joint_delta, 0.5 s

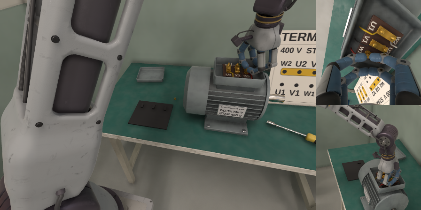R joints 37 27 89 2 55 -67, 815 -372 229, 15 -8 -99, 87 48 9, 5, tips 19 -10 131, 18 10 131, -18 6 130, -18 -6 129. Torso joints 305. Base. Camera 275 -215 535, 70 23 -68, 25 -96 -7

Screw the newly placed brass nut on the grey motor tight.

R510477543518441663495t500503498i500494498m500497498r500503498 B500500500
